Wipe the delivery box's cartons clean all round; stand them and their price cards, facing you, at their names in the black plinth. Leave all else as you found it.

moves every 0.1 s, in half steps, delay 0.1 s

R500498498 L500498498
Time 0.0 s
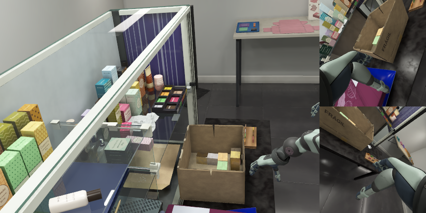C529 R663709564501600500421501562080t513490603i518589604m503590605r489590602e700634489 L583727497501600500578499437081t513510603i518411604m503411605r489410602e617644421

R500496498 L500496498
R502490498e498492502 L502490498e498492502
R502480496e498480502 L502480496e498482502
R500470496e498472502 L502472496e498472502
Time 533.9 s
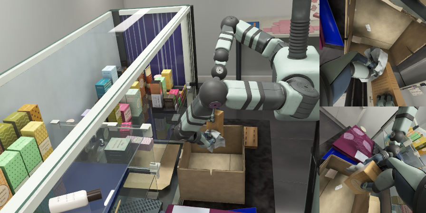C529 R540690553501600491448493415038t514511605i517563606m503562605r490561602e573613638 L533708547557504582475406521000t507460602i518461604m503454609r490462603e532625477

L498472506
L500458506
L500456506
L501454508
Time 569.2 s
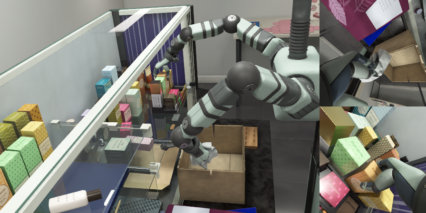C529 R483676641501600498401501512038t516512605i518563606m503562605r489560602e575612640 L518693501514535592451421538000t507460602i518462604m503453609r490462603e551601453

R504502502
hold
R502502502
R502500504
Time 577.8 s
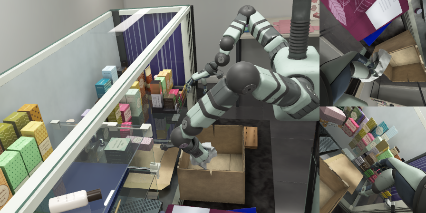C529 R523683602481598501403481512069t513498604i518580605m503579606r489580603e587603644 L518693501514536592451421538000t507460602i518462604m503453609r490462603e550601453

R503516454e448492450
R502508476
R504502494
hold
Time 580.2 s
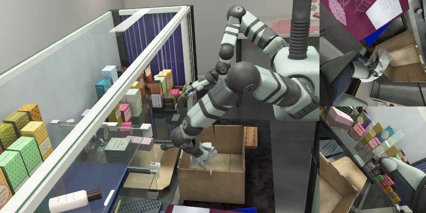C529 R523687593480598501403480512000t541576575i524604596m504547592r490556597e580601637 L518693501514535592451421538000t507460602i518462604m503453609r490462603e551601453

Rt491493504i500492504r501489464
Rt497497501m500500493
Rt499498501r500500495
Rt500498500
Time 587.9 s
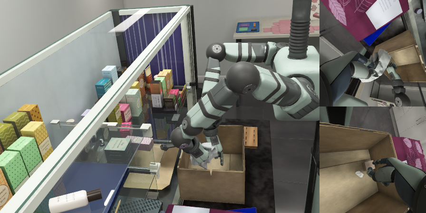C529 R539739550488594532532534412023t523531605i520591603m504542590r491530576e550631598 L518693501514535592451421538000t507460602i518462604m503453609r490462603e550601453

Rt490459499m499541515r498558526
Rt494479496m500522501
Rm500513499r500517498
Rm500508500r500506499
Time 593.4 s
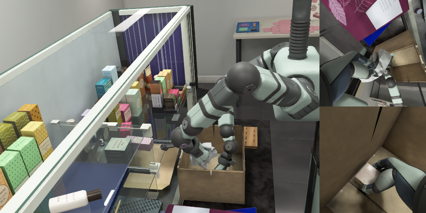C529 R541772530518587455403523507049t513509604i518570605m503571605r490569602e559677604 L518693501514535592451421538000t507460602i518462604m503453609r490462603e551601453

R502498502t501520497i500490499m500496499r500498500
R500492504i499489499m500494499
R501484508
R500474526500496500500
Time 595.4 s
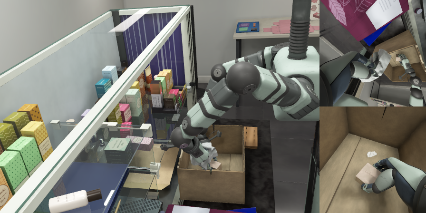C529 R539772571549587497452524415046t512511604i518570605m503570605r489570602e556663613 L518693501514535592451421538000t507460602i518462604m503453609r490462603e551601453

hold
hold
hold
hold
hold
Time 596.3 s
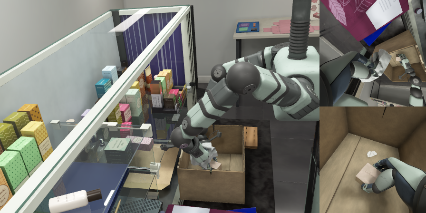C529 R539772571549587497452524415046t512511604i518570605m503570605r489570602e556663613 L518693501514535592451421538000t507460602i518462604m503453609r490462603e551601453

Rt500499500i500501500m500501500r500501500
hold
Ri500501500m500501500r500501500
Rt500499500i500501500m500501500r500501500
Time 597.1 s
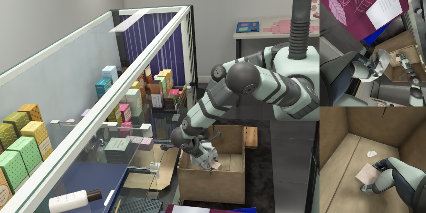C529 R539772571549587497452524415059t512504604i518576605m503576605r489576603e556663613 L518693501514535592451421538000t507460602i518462604m503453609r490462603e551601453

Rt500495500
hold
hold
R502492502
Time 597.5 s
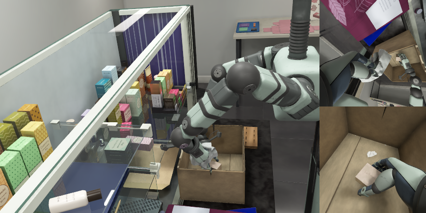C529 R539772571549587497452524415072t512497604i518581605m503581605r489582603e556663613 L518693501514535592451421538000t507460602i518462604m503453609r490462603e551601453

R502482502
R504468502500504502500
R504454502500512504500
R504442506502528506500e505448548
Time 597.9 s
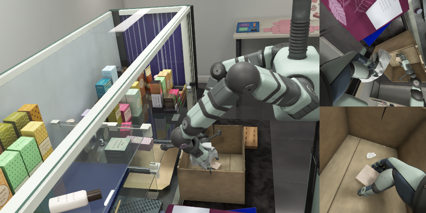C529 R539767571548588496450524417072t512497604i518581605m503581605r489582603e555656617 L518693501514535592451421538000t507460602i518462604m503453609r490462603e551601453

R507434508503546508500e517442565
R511434511503562512500
R511436511503572514500
R513438511505578514500
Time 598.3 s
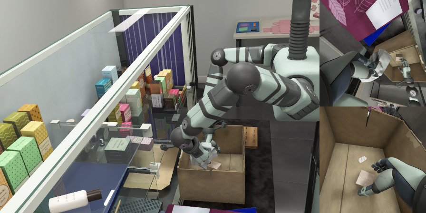C529 R540753573537591482420521443072t512497604i518581605m503581605r489582603e561644632 L518693501514535592451421538000t507460602i518462604m503453609r490462603e551601453

R513440511505582516500
R513442509505580516500
R513446507507574514500e496486494
R508458505505558510500e482490479
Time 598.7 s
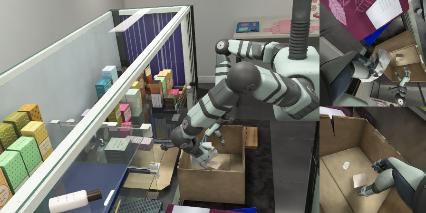C529 R542740575511595470401512501072t512497604i518581605m503581605r489582603e564639637 L518693501514535592451421538000t507460602i518462604m503453609r490462603e551601453

R504472504503540508500e478494470
R504482504504532506500e473502456
R506484504504530506500e466512444
R506484502502530506500
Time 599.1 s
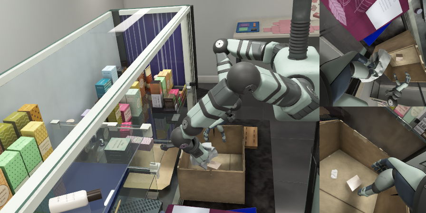C529 R542734576496596471405506532072t512497604i518581605m503581605r489582603e559639628 L518693501514535592451421538000t507460602i518462604m503453609r490462603e551601453

R504496500502532506500
R502512498504534506500e459530377
R500534494504528506500e469526376
R495562492504518506500e483532399
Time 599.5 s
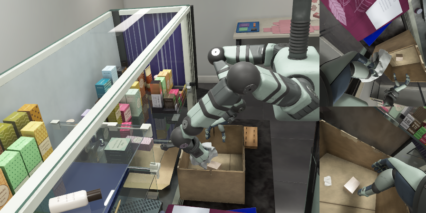C529 R542735575486596474415502553072t512497604i518581605m503581605r489582603e551644605 L518693501514535592451421538000t507460602i518462604m503453609r490462603e551601453

R495584492502510502500e495540430
R493590492
R496582494
R498568494
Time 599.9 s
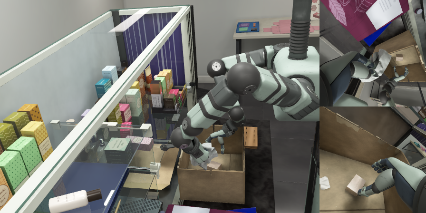C529 R540753573483596477419500558072t512497604i518581605m503581605r489582603e551655596 L518693501514535592451421538000t507460602i518462604m503453609r490462603e551601453

R498548494e508534499
R500528496
R502514500
hold
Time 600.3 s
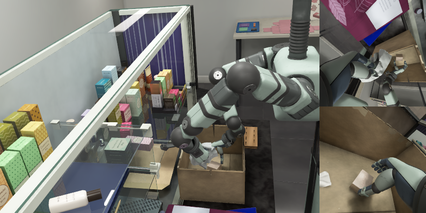C529 R540763572483596477419500558072t512497604i518581605m503581605r489582603e552661595 L518693501514535592451421538000t507460602i518462604m503453609r490462603e551601453

hold
hold
hold
hold
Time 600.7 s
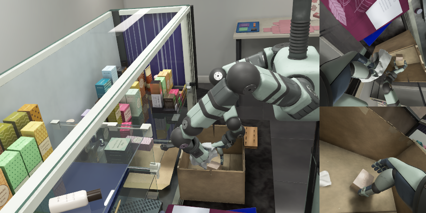C529 R540763572483596477419500558072t512497604i518581605m503581605r489582603e552661595 L518693501514535592451421538000t507460602i518462604m503453609r490462603e551601453

hold
hold
hold
hold
hold
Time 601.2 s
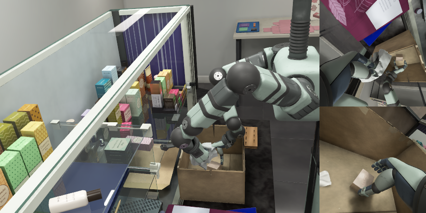C529 R540763572483596477419500558072t512497604i518581605m503581605r489582603e552661595 L518693501514535592451421538000t507460602i518462604m503453609r490462603e551601453

hold
hold
hold
R502500500
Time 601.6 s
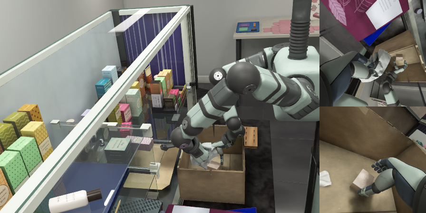C529 R540763572483596477419500558072t512497604i518581605m503581605r489582603e552661595 L518693501514535592451421538000t507460602i518462604m503453609r490462603e551601453

R502506500502498500500
R504512500504498498500
R504518498506498498500
R502522498504498498500
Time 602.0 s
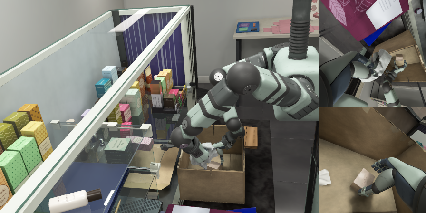C529 R540765572485596479418500558072t512497604i518581605m503581605r489582603e552662593 L518693501514535592451421538000t507460602i518462604m503453609r490462603e551601453

R500522498
R500522500
R502518500
R502512500
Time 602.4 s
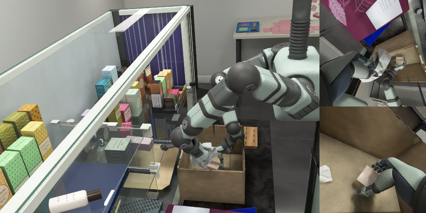C529 R539770571486597480418500557072t512497604i518581605m503581605r489582603e553665592 L518693501514535592451421538000t507460602i518462604m503453609r490462603e551601453

hold
R502500500
hold
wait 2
Rt500502500i500498500m500498500
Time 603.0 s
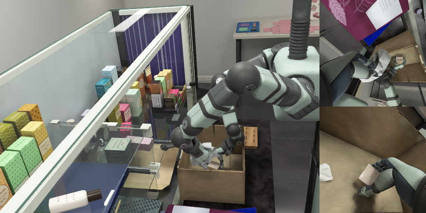C529 R539771571486597480418500557071t512497605i518581605m503581605r489582603e553666591 L518693501514535592451421538000t507460602i518462604m503453609r490462603e551601453

Rt500505500i500495500m500495500r500496500
Ri500495500
Rt500505500i500495500m500495500
Rt500504500i500495500m500495500r500496500
Rt500505500i500495500m500495500
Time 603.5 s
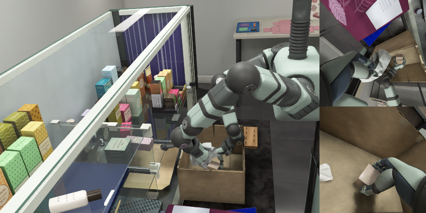C529 R539771571486597480418500557059t512503605i518574605m503575605r489577603e553666592 L518693501514535592451421538000t507460602i518462604m503453609r490462603e551601453

Rt500504500i500495500m500495500r500496500
Rt500504500i500495500m500495500r500496500
Rt501500500i500499500m501500500r500495500
Rt501512500i500494500m500498500r500493500
Rt501524497i500488499m500495499
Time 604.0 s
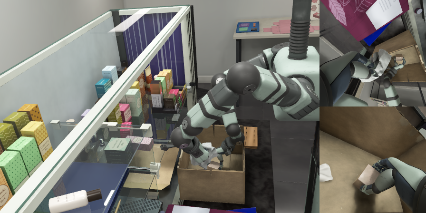C529 R539771571486597480418500557054t513505605i518571605m504571605r489571603e553666592 L518693501514535592451421538000t507460602i518462604m503453609r490462603e551601453

Rt502532494i500483498m500491498r500496499
R502498502r501496499
R502492502t501531493i499481497m500490498r501495499
R502480502
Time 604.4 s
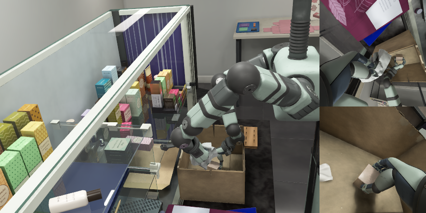C529 R539771571486597480418500557050t514508605i518570605m503570605r489570602e553666592 L518693501514535592451421538000t507460602i518462604m503453609r490462603e551601453

R502462500
R502444500i500481497
R502422500
R502408502
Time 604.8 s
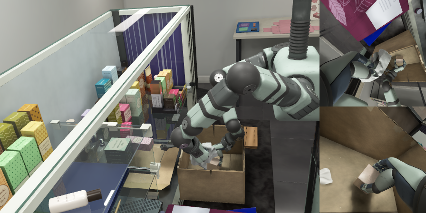C529 R539761571486597480418500557049t514508605i517570605m503570605r490570602e551658595 L518693501514535592451421538000t507460602i518462604m503453609r490462603e551601453

R502400500e488424497 L505498510498498500500
R502396500500502500500e488398467 L508500522494498498500
R500400504500506498500e498388470 L511500537490496499500
R499410510496512494500t499530493e506396506 L514500557486492497500
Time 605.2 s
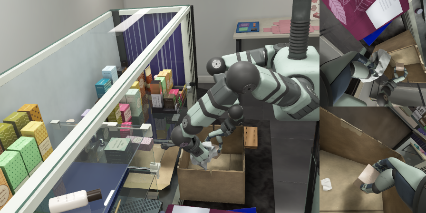C529 R539739571486597479418500558049t514508605i517570605m503570605r490570602e549637591 L519693504513538592450423539000t507460602i518462604m503453609r490462603e550600456

R493428519487526487500e512416557 L518496577480488497500
R486442527479538482500 L521494591474486498500
R476450526466546476500 L527490594472484502500
R469452516456550471500 L533486590472484506500
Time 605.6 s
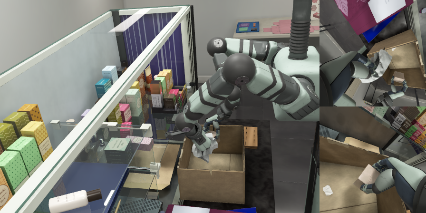C529 R537724575491595470435517574049t512508604i517570605m503570605r490570602e554621609 L523693521506553585445431547000t507460602i518462604m503453609r490462603e549595467

R466442498450542474500 L536472582473482514500
R465432483446530478500 L537460573475480520500
R468428476449520484500 L535456566478482526500
R472428474455512489500 L526462558482484527500
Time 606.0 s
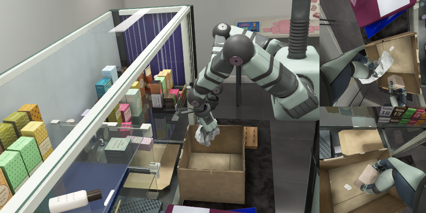C529 R528710573494578438464556574049t512508604i517570605m503570605r490570602e566616631 L529687538487568572447434553000t507460602i518462604m503454609r490462603e556584481

R476442478466506494500e529508544 L512480551490486523500
R483460483476504498500 L499500546495490516500
R489478489486502499500 L489518539497494508500
R495490492494500498500t503531493r500495500 L486528529498498504500
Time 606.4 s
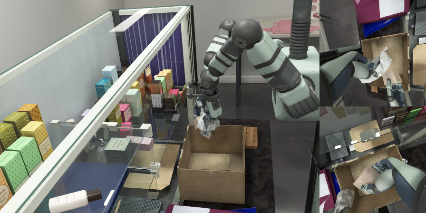C529 R524698569494562422469574560049t511508604i517570605m503570605r490570602e571617637 L531685549470570565452430553000t507460602i518462604m503454609r490462603e559582493

L489526519
L497516510
L500506504
hold
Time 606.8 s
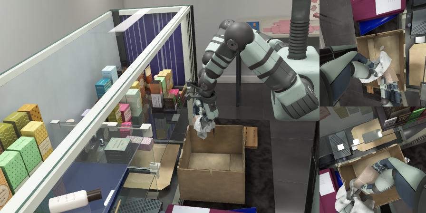C529 R523698568494560421470575559049t512508604i517570605m503570605r490570602e571617638 L529690554469570564453430554000t507460602i518462604m503454609r490462603e556585497

R502498500
hold
L502500498
hold
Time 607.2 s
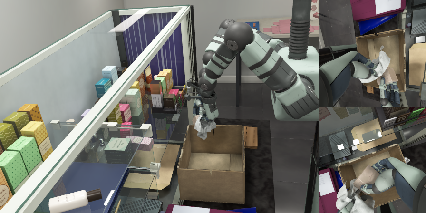C529 R523698568494561421470575559049t512508604i517570605m503570605r490570602e571617638 L529690554469570564453430554000t507460602i518462604m503454609r490462603e556585497

R502498496
hold
R504500496
hold
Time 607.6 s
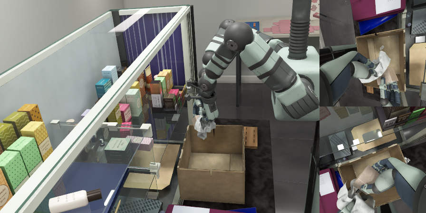C529 R523698568494561421470575559049t512508604i517570605m503570605r490570602e570617637 L529690554469570564453430553000t507460602i518462604m503454609r490462603e556585497

hold
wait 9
L502500500
L500502500
L500504502
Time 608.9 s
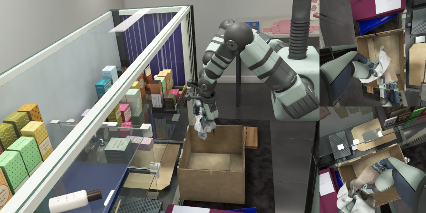C529 R523698568494561421470575559049t512508604i517570605m503570605r490570602e570617637 L528690554469570564453430553000t507460602i518462604m503454609r490462603e555586498

L498506504500500498500
L498508504
L498508504
L498506504
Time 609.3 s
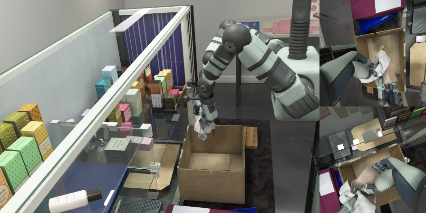C529 R523698568494561421470575559049t512508604i517570605m503570605r490570602e570617637 L528692555470570564452431554000t507460602i518462604m503454609r490462603e554587499

L500506504500502500500
L500506504
Rt503533492i500479497m501488498 L498508504500500498500
L498508502
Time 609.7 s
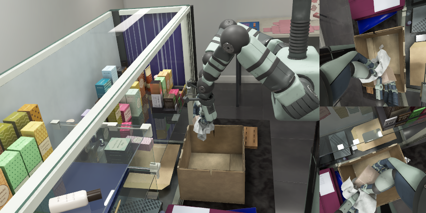C529 R523698568494561421470575559049t512508604i518570605m503570605r490570602e570617637 L527694556471571564452431554000t507460602i518462604m503454609r490462603e553589500

L498506502
R502498498 L502498498
L504496498
hold
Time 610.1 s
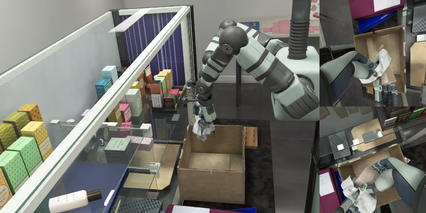C529 R523698568494561421470575559049t513508604i518570605m504570605r490570602e570617637 L527694556471571564452431554000t507460602i518462604m503454609r490462603e553589501

hold
hold
hold
hold
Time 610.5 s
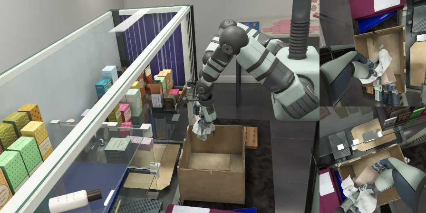C529 R523698568494561421470575559049t513508604i518570605m504570605r490570602e570617637 L527694556471571564452431554000t507460602i518462604m503454609r490462603e553589501

hold
hold
hold
L484500495
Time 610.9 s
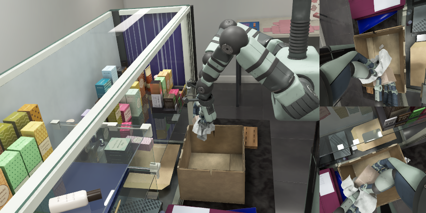C529 R523698568494561421470575559049t513508604i518570605m504570605r490570602e570617637 L527694556471571564452431554000t507460602i518462604m503454609r490462603e553589501

L471500492
L494502498
L527504508
L543504515
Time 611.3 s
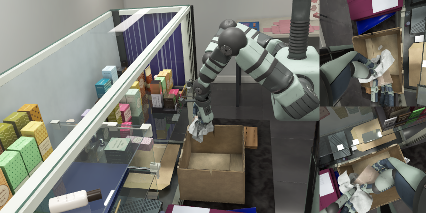C529 R523698568494561421470575560049t513508604i518570605m504570605r490570602e570617637 L526695556471571564452431554000t507460602i518462604m503454609r490462603e552589501

L541504515
L510500503
L475498492
L459498485
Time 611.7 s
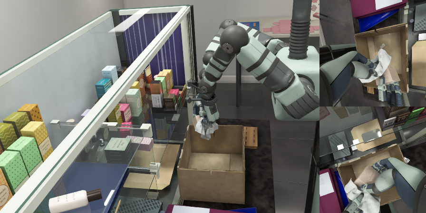C529 R523698568494561421470574560049t513508604i518570605m504570605r490570602e570617637 L528695557471571564452431554000t507460602i518462604m503454609r490462603e552589501

L465498487
L496498498
L529500510
L543502515
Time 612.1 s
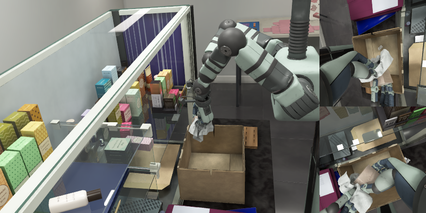C529 R523698568494561421470574560049t513508604i518570605m504570605r490570602e570617637 L526695556471571564452431554000t507460602i518462604m503454609r490462603e552589500

L539504515
L508502503
L475498492
L461496485
